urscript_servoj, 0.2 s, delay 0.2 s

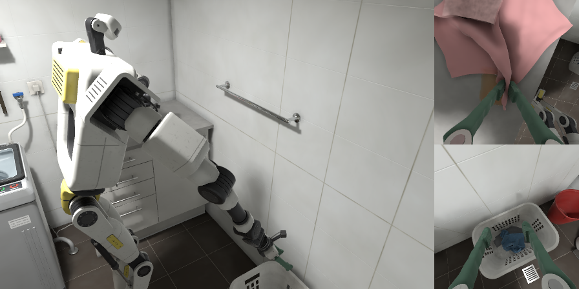R joints 59 32 -120 38 6 -17 -52, 588 -527 642, 61 -18 -77, -29 -96 0, 74. L joints 98 68 -121 95 -51 -8 -58, 412 547 866, 3 1 -100, 11 -99 -1, 4. Torso joints 554. Camera -217 -1198 1776, 48 73 -48, 84 -54 1
servoj([1.0276, 0.5511, -2.0929, 0.6578, 0.1133, -0.2962, -0.9025]) # right
rq_move(103) # right
servoj([1.7058, 1.1863, -2.1108, 1.6647, -0.8844, -0.1327, -1.0083]) # left
rq_move(246) # left
set_torso([0.554])

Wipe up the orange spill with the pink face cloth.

servoj([1.0299, 0.5522, -2.0926, 0.6590, 0.1123, -0.2963, -0.9028]) # right
servoj([1.7110, 1.2498, -2.1336, 1.5722, -0.9301, -0.0318, -1.2442]) # left
rq_move(255) # left
